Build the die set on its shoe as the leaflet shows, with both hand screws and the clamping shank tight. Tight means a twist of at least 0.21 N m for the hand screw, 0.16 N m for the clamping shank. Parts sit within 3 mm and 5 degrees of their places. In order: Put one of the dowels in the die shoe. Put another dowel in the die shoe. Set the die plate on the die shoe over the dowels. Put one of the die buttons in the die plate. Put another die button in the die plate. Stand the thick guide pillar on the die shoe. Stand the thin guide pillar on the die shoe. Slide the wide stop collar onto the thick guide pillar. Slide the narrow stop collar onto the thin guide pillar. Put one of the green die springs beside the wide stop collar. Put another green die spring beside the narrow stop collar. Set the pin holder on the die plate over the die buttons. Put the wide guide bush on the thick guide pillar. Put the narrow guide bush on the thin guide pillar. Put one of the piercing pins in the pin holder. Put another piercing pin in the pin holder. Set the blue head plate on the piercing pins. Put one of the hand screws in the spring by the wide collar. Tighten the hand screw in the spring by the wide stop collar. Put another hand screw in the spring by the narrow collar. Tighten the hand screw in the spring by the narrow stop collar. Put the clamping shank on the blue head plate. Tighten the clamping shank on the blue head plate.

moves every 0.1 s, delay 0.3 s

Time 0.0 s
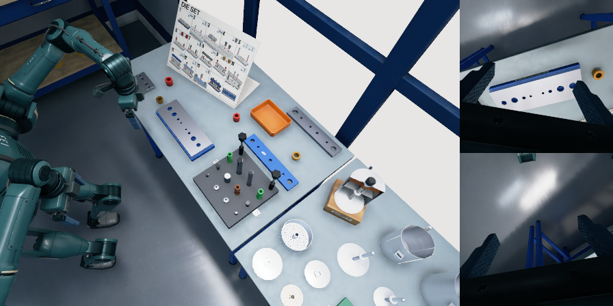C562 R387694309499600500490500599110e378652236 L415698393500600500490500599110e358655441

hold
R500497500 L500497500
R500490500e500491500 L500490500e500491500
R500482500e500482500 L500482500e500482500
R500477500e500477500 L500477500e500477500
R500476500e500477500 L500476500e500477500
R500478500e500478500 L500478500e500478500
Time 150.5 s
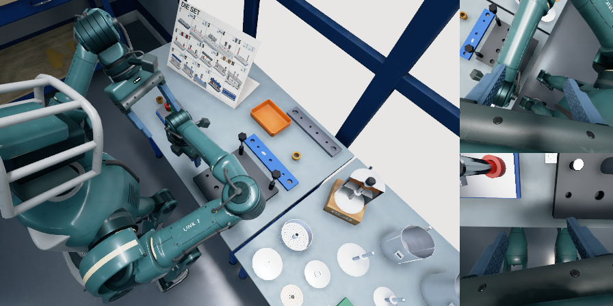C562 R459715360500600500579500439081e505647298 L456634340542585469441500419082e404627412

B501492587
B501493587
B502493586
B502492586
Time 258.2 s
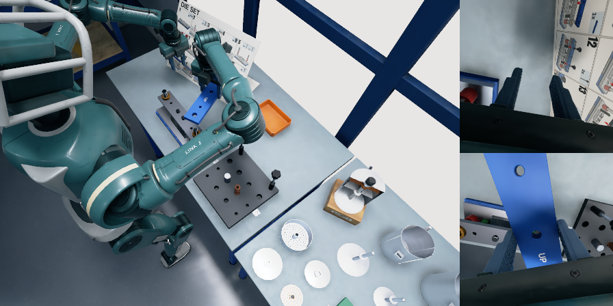C562 R479689409500600500591500459056e504628338 L441716469500600500580500559040e368644460

R477507515501472500500e486507520
R478507515501472500500e487508517
R478506515500472500500e484507519
R477507515500473500500e483508519
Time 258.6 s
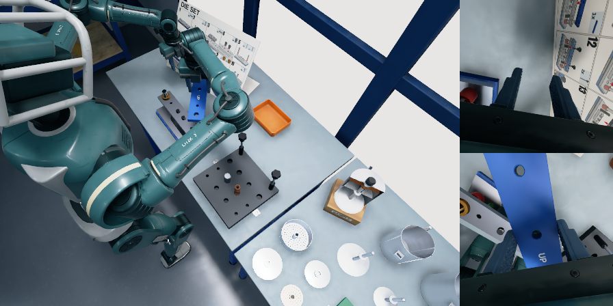C562 R468694417500600500600500501056e498633348 L441716469500600500580500559040e368644460

R478506514501475499500e484508517
R484503510501482500500e488505512
R490499506500489500500e492503507
R496497502500495500500e496499503
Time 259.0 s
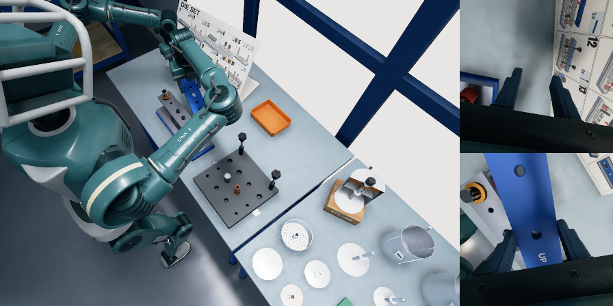C562 R458700424500600500588500547056e490638358 L441716469500600500580500559040e368644460

Re499497500
hold
R499495499
hold
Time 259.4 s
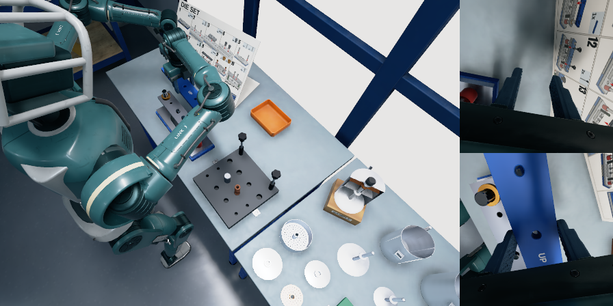C562 R454702427500600500580500560056e487639360 L441716469500600500580500559040e368644460

hold
hold
R499494499
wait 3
R498496493
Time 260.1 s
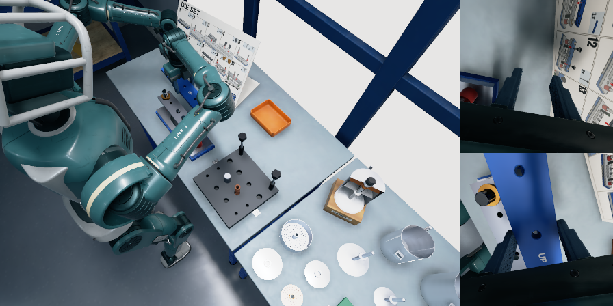C562 R454702427500600500580500560056e487639360 L441716469500600500580500559040e368644460

R497498486
R496498477
R494498472
R493497469499499499500
R493497469
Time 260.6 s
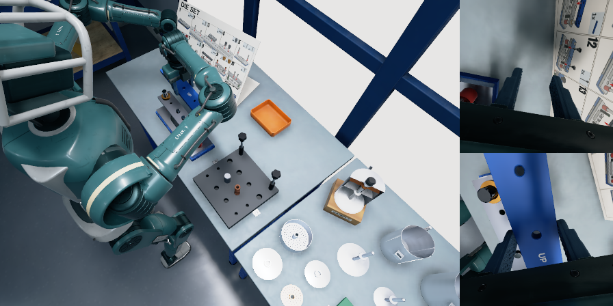C562 R453703424500600500580500560056e489639358 L441716469500600500580500559040e368644460

R495497474
R496498480
R498499488e503497496
R499499494e501497498
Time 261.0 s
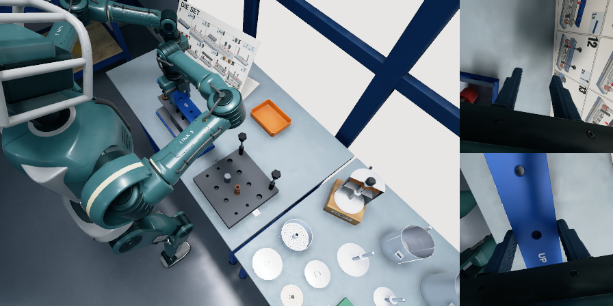C562 R450704410501600500580500560056e496637351 L441716469500600500580500559040e368644460

R499498498e500499500
Re499499501
hold
hold
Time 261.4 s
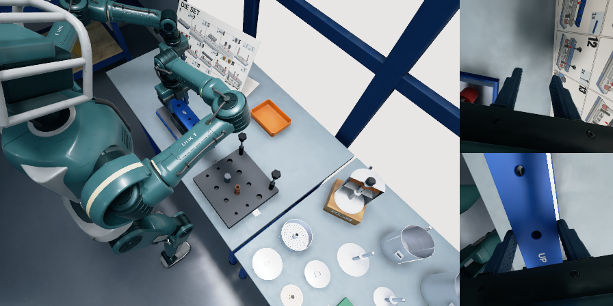C562 R450705406501600499580500560056e497637350 L441716469500600500580500559040e368644460

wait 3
R500497500
R500499500
R500500499
R500500499
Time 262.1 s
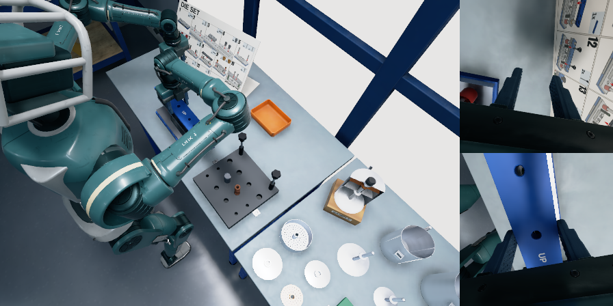C562 R449706406501600499580500560056e497637350 L441716469500600500580500559040e368644460

R500500499
R500500500
R500500500
R499500499
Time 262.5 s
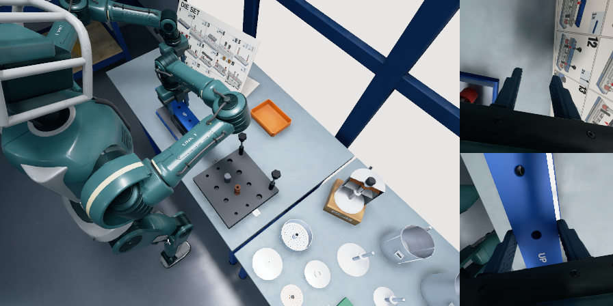C562 R449708406501600499580500560056e497638350 L441716469500600500580500559040e368644460

R499500499
R500500499
R500500500
R500500500
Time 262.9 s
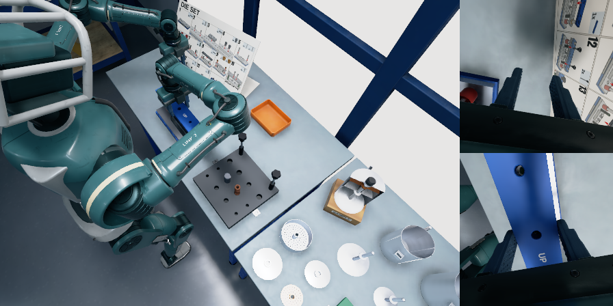C562 R449710405501600499580500560056e498639350 L441716469500600500580500559040e368644460

R499500500
R499500500
R500500500
R500499500
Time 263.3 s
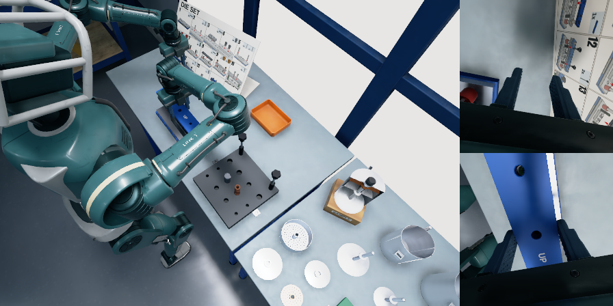C562 R450712405501600499580500560056e498641351 L441716469500600500580500559040e368644460

hold
hold
R500495500500500500500
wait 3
R500500500500500500513
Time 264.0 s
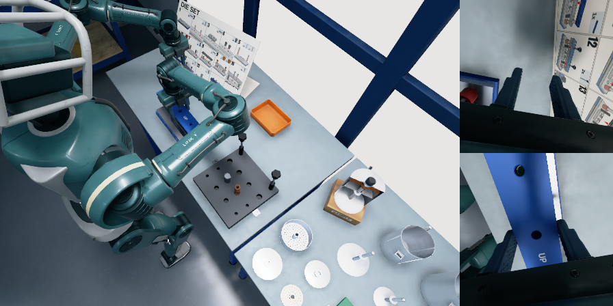C562 R449713405500600499580500560056e497641351 L441716469500600500580500559040e368644460

hold
hold
hold
hold
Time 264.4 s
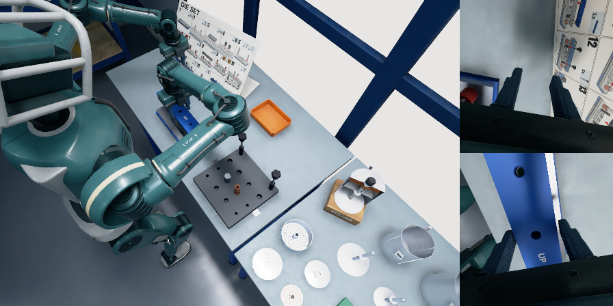C562 R450713406500600499580500560065e497641351 L441716469500600500580500559040e368644460

hold
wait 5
R501494500
R501487499500499500481
R505479497501496500500
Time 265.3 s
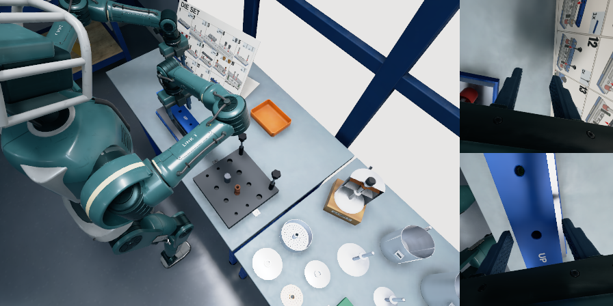C562 R450713406500600499580500560069e497642351 L441716469500600500580500559040e368644460

R511474494501491500500
R525474486500480500500
R537478480500468500500
R547482474500462499500
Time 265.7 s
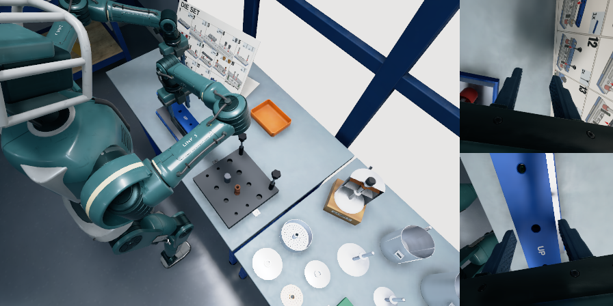C562 R451707405500600500577500564050e499638348 L441716469500600500580500559040e368644460

R552486471500460499500
R555490470500460500500
R556494469499460500500
R555498469499459499500e513505452
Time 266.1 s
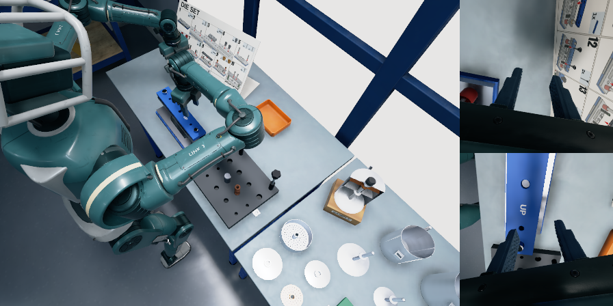C562 R465699397501600500547500588050e507636336 L441716469500600500580500559040e368644460

R552501471500459499500e509505455
R547503474500462499500e505505463
R539505479499467499500
R528505485499476500500
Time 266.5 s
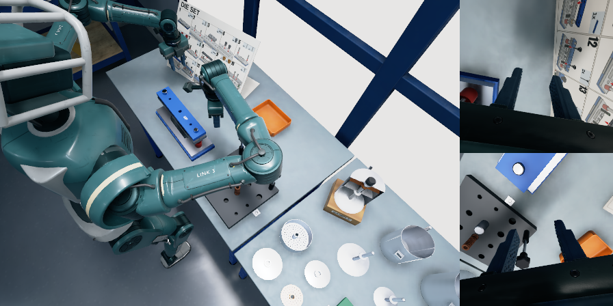C562 R491696382500600500481500598050e516639309 L441716469500600500580500559040e368644460

R518505490500485500500
R509503495500493499500
hold
hold
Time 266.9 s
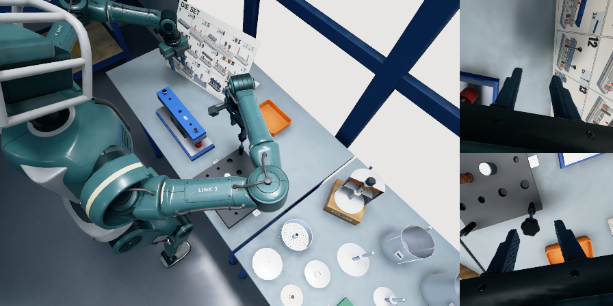C562 R506698374499600500443500582050e517641299 L441716469500600500580500559040e368644460

hold
hold
R500507501
R501514502
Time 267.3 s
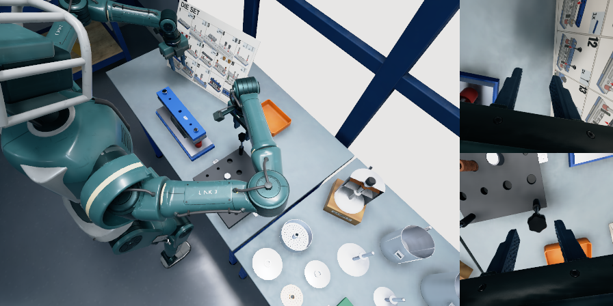C562 R508698373500600500440500580050e517641299 L441716469500600500580500559040e368644460

R501518502
R500517501
R500512500
R500507500
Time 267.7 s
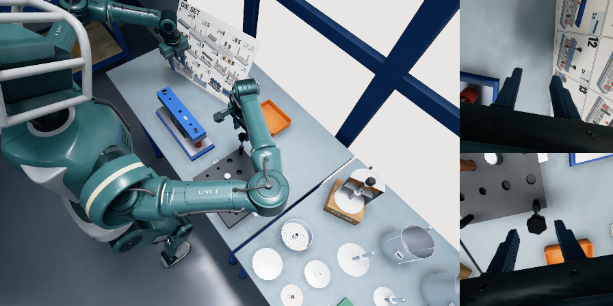C562 R508701374500600500440500580050e517643299 L441716469500600500580500559040e368644460

hold
R500501500
R500500500500500500460
R500500500500500500460
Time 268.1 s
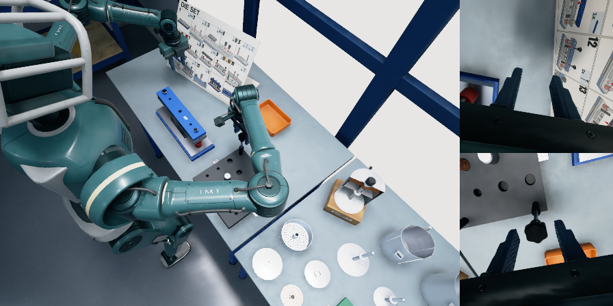C562 R508707374500600500440500580050e517645300 L441716469500600500580500559040e368644460

R500500500500500500460
R500500500500500500463
hold
hold
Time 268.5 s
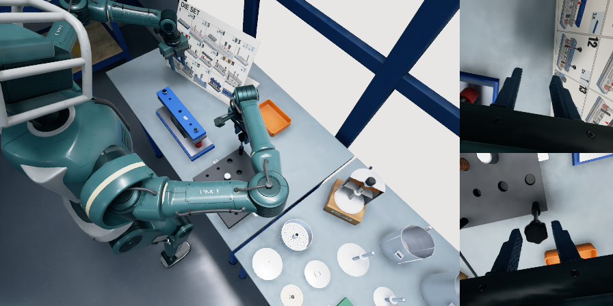C562 R508707374500600500440500580033e517645300 L441716469500600500580500559040e368644460

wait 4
R500493500
R500484500
R500471500
R499461500
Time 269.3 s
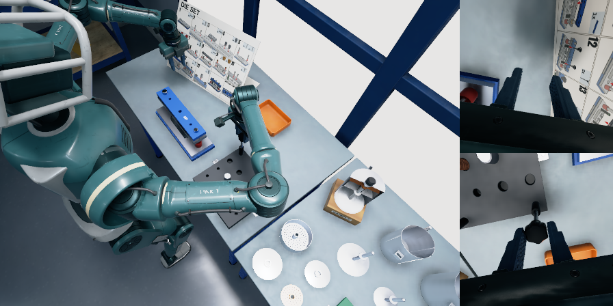C562 R508707374500600500440500580031e517645300 L441716469500600500580500559040e368644460

R499457500
R498461501500499500500e497481502
R492467505500495500500
R482472512499490500500
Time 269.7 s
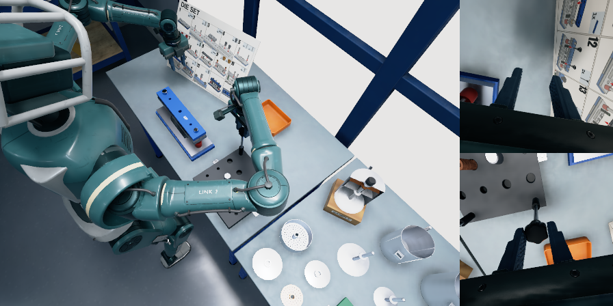C562 R508696374500600500440500580031e517641299 L441716469500600500580500559040e368644460

R469475521499482500500
R459477528500476500500
R453480531500473500500
R450483532500473500500e486486544
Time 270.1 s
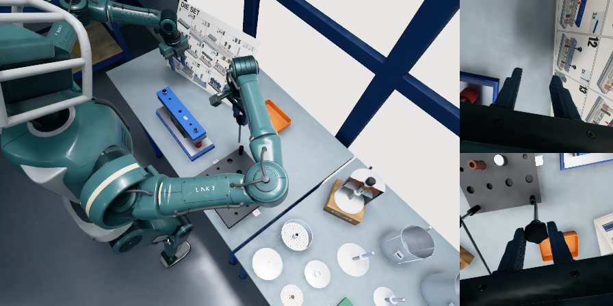C562 R502679378500600500432500573031e515632306 L441716469500600500580500559040e368644460

R449487533500474500500e483488545
R449490534500475500500e479490547
R449492534500475501500e476493546
R449495534501474501500
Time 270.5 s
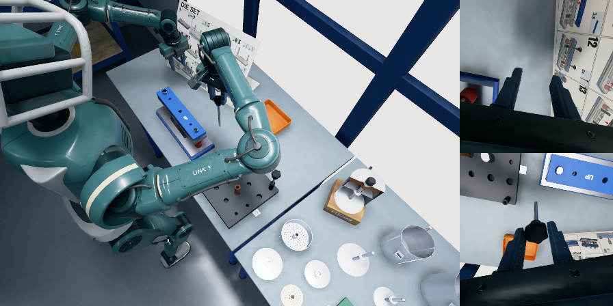C562 R485672389500600500411500545031e511628320 L441716469500600500580500559040e368644460

R449498534501473500500
R450501533501473500500
R454503530501474500500
R460505526500477500500
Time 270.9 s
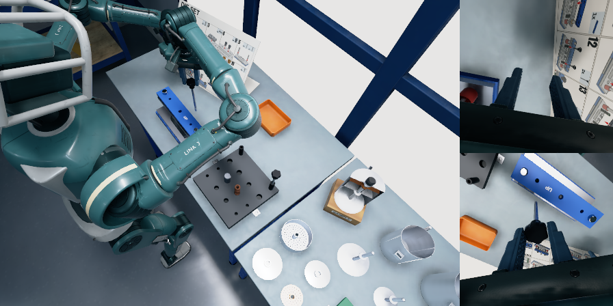C562 R463668404500600499400500509031e501625340 L441716469500600500580500559040e368644460

R472505519500483500500
R484505512501490500500
R494503505
hold
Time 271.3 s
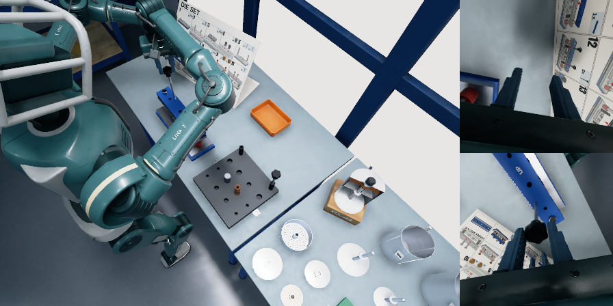C562 R443669417500600499404500471031e486626357 L441716469500600500580500559040e368644460

hold
hold
R500500500
R499501500
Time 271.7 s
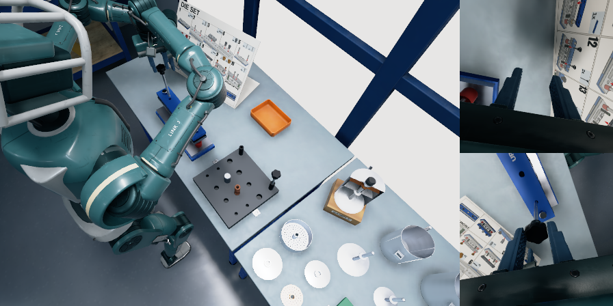C562 R439671420500600500407500462031e483627360 L441716469500600500580500559040e368644460

R499503501
R499504501
R500504501
R499504501
R499505501
R499505501
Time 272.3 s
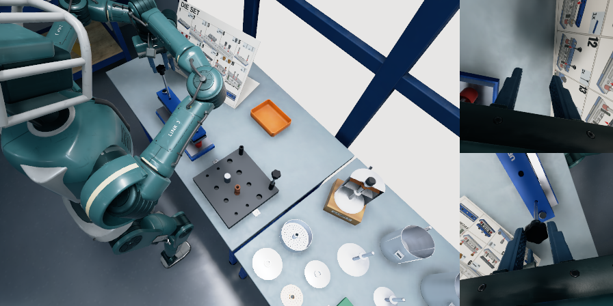C562 R438672420500600500407500463031e483628360 L441716469500600500580500559040e368644460

R499504501
R500504500
R500504500
R500504500
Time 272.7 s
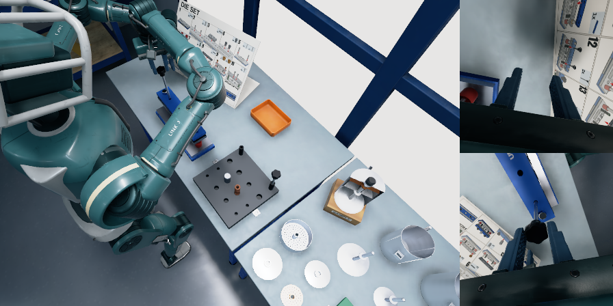C562 R438674421500600500407500463031e482629361 L441716469500600500580500559040e368644460

R500504500
R500504500
R500504500
R500504500
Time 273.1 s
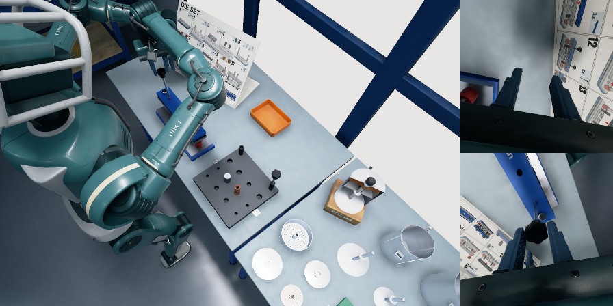C562 R438676421500600500407500463031e483630361 L441716469500600500580500559040e368644460

R500504500
R501504500
R500505500
R500505500
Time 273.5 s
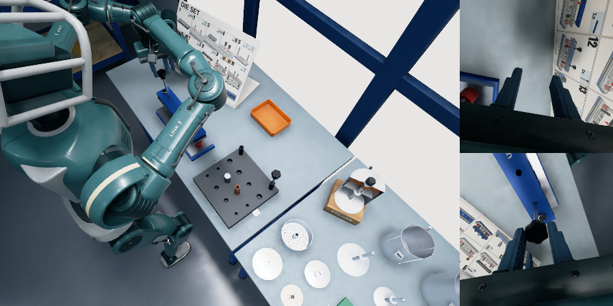C562 R438678421500600500407500463031e483630361 L441716469500600500580500559040e368644460

R500504500
R500504500
R500504500
R500504500
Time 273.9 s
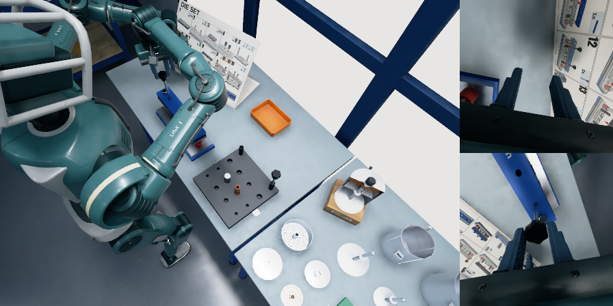C562 R438680421500600500407500463031e483632361 L441716469500600500580500559040e368644460

R500504500
R500504500
R500504500
R500504501499500501500
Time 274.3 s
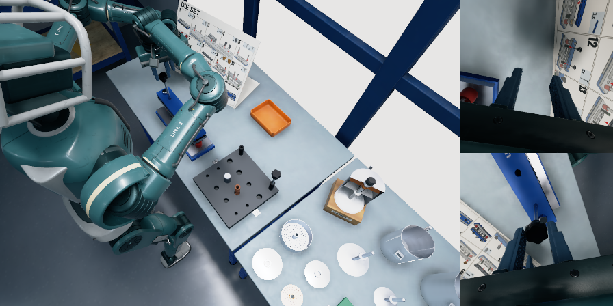C562 R438682421500600500407500463031e484633361 L441716469500600500580500559040e368644460

R500504501
R500505500
R500505500
R500505500
